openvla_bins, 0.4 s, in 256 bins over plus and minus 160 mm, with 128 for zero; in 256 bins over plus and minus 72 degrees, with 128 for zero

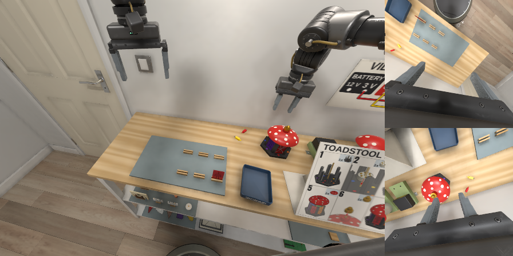R 376 -83 597, -1 72 69, -94 -23 24, 47. L -135 -154 413, 0 72 70, -99 9 -9, 110. Base. Camera 629, 0 -72 -70

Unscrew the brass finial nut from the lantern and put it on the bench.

179 152 154 129 143 142 108 128 128 128 128 128 128 255 128 128 128
